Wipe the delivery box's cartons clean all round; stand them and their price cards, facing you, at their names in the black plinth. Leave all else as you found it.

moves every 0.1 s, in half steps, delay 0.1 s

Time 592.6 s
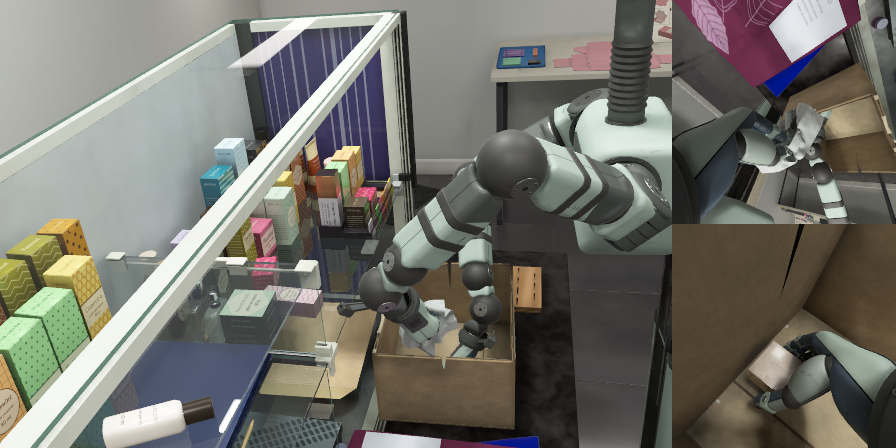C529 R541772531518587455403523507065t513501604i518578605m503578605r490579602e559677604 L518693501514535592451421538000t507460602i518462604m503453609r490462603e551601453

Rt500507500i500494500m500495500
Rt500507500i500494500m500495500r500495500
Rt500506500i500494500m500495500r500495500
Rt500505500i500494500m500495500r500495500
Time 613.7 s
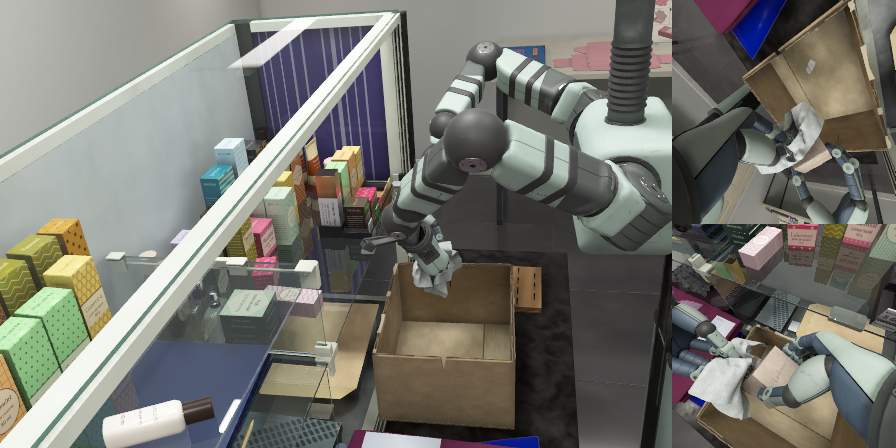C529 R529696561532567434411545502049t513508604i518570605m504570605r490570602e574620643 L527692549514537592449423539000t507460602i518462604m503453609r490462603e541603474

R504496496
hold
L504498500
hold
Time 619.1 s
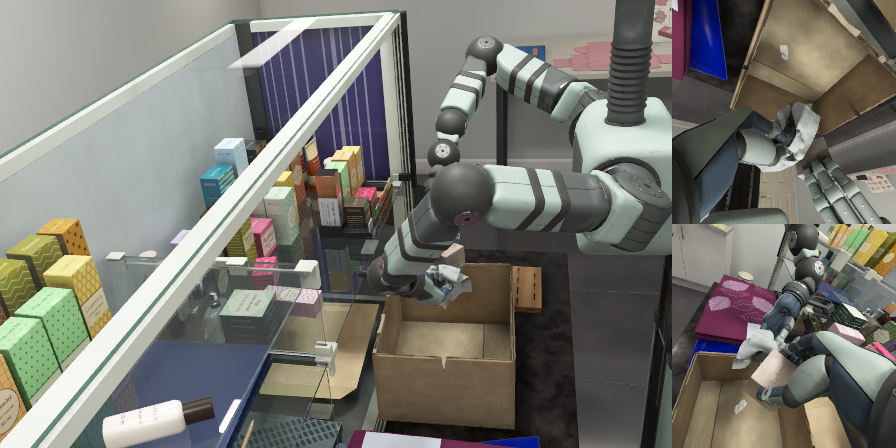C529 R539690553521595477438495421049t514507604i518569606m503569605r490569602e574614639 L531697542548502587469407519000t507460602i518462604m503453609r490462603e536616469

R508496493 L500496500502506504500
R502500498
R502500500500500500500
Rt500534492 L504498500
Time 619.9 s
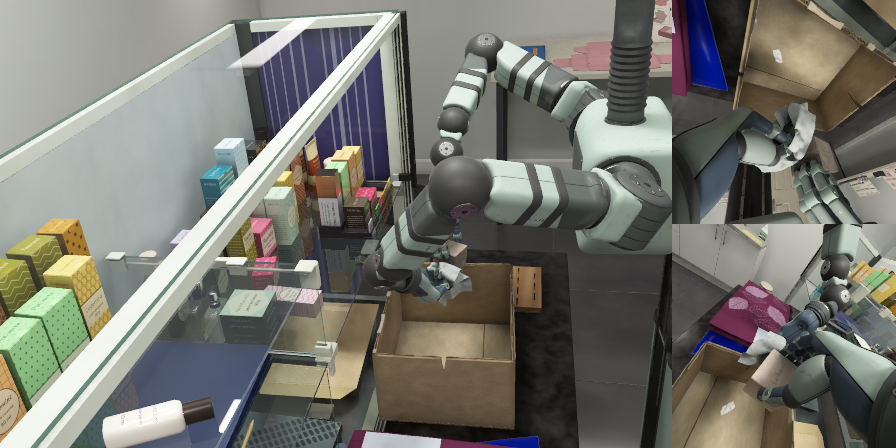C529 R540690552517597481448492415049t513507604i518569606m503569605r490569602e573613639 L531696542553502585473405519000t507460602i518462604m503453609r490462603e536616470

hold
L504500502
L506500504
L509500507
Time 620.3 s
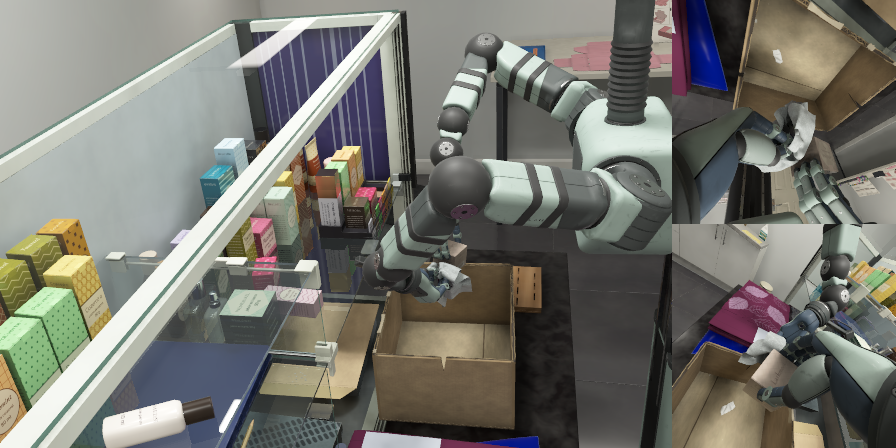C529 R540690552517597481448492415049t513507604i518569606m503569605r490569602e573613639 L531696542553502585473405519000t507460602i518462604m503453609r490462603e535616470

L509498509
L509500507
L507500508
L509500507
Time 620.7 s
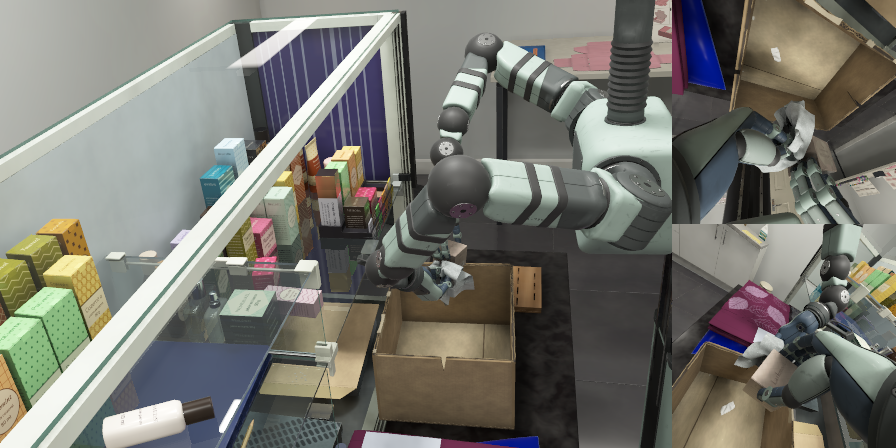C529 R540690552517597481448492415049t513507604i518569606m503569605r490569602e573613639 L532697544553502585474405519000t507460602i518462604m503453609r490462603e535616471

L509500507
R502498500500500502500 L509498507
R502498500500500500500 L502498498
hold
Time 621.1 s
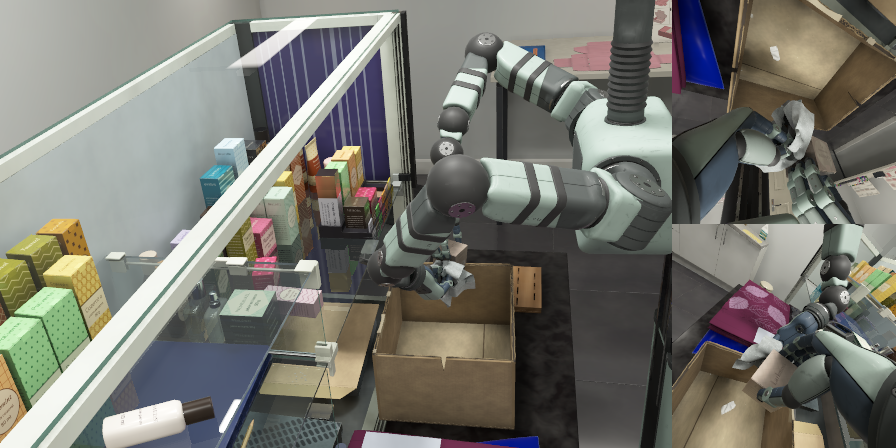C529 R540690552517597481448492415049t513507604i518568606m504568605r490568602e573613639 L533697545553502585473405519000t507460602i518462604m503453609r490462603e535616472

hold
L502498500
hold
hold
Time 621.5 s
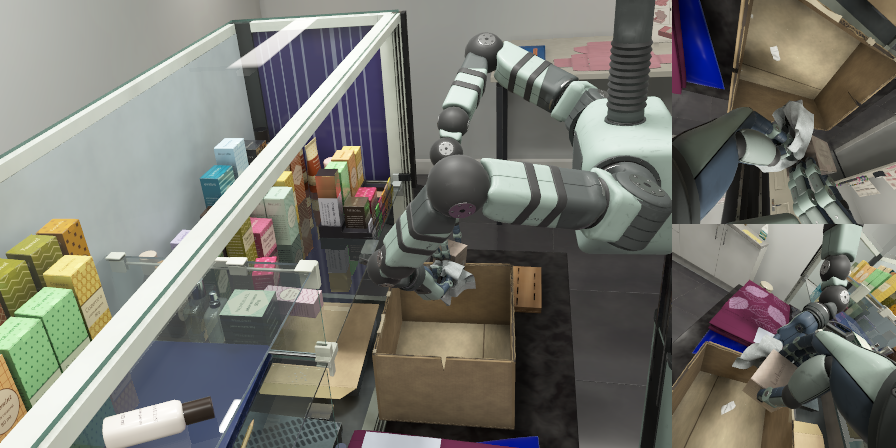C529 R540690552517597481448492415049t513507604i518569606m504568605r490568602e573613639 L533697544553502585473405519000t507460602i518462604m503453609r490462603e535616471

hold
hold
hold
hold
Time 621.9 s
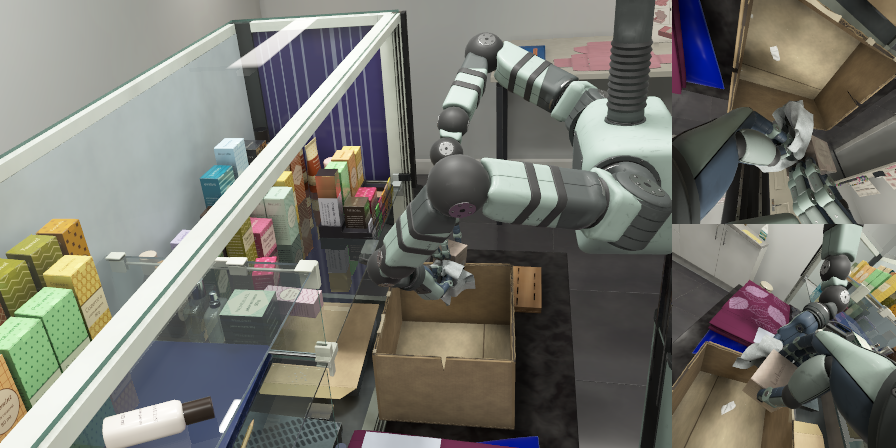C529 R540690552517597481448492415049t513507604i518569606m504568605r490569602e573613639 L533697544553502585473405519000t507460602i518462604m503453609r490462603e535616471

hold
hold
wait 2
L489498513
L480498522498500498500
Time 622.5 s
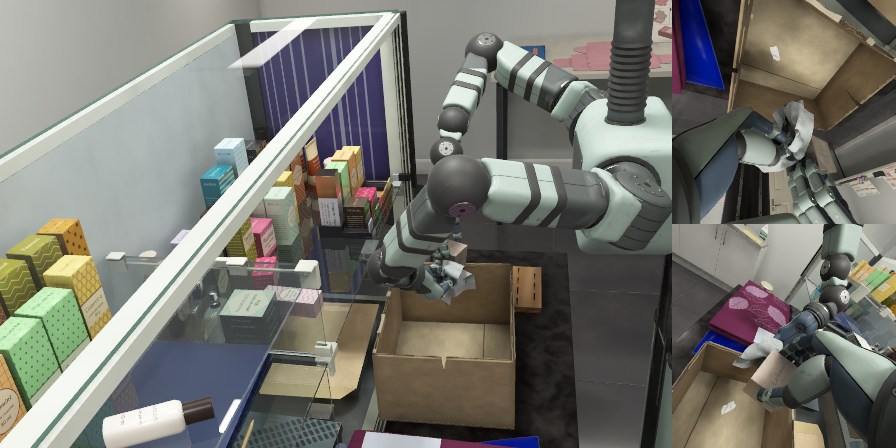C529 R540690552517597481448492415049t513507604i518569606m504568605r490569602e573613639 L532697545553502585473405519000t507460602i518462604m503453609r490462603e535617472

L501498508
L527500490
L541498479
L539496481
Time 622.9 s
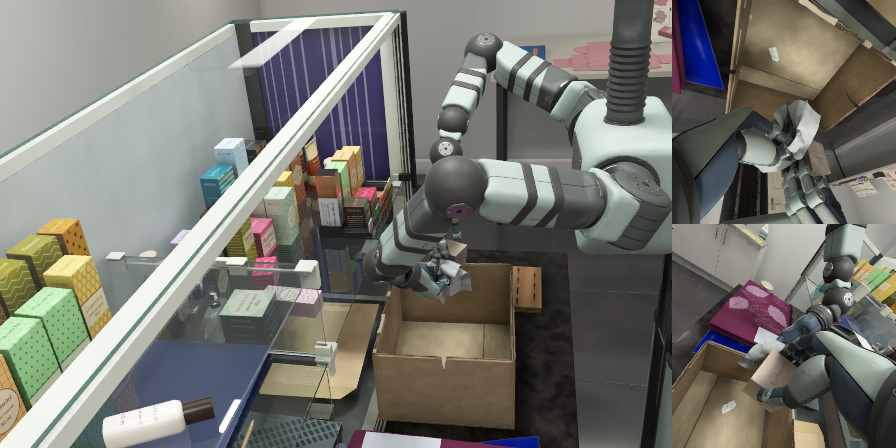C529 R540690552517597481448493415049t513507604i518568606m504568605r490568602e573613639 L533697545553502585472406520000t507460602i518462604m503453609r490462603e536615471

L510498497
L481498515
L468498524
Rt503536492i499480496r500496499 L470498524
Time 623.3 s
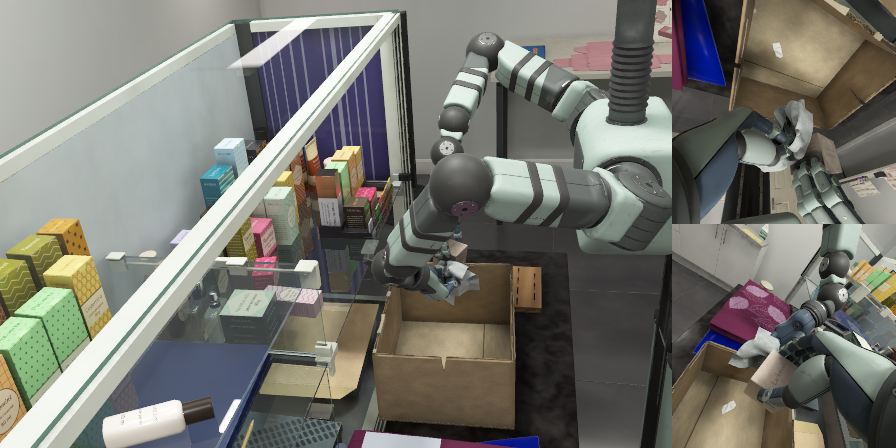C529 R540690552517597481448493415049t512507604i518568606m503568605r490568602e573613639 L533697545553502585473406520000t507460602i518462604m502453609r490462603e535617472

L498498506
L529498488
L543496479
L537496479
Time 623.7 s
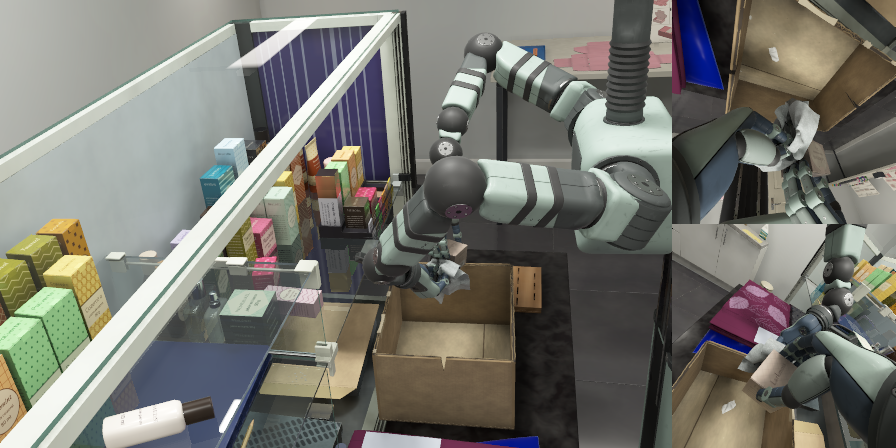C529 R540690552517597481448493415049t514506604i517568605m503568605r489568602e573613639 L533697545553502585473406520000t507460602i518462604m503453609r490462603e535615471

L510498497
L481500515
L468500524
L466498525
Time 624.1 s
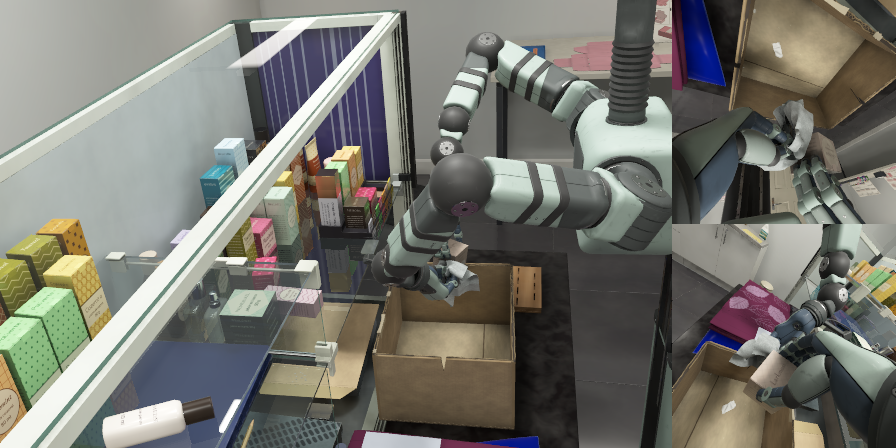C529 R540690552517597481448493415049t514506604i517568605m503568605r489567602e573613639 L533697545553502585473406520000t507460602i518462604m502453609r490462603e535617472

L474496500
R506498498500496502500 L482496479504504504500
R512500497505480512500 L489496485523522514500
R518502499511462519500 L496498500540542527500
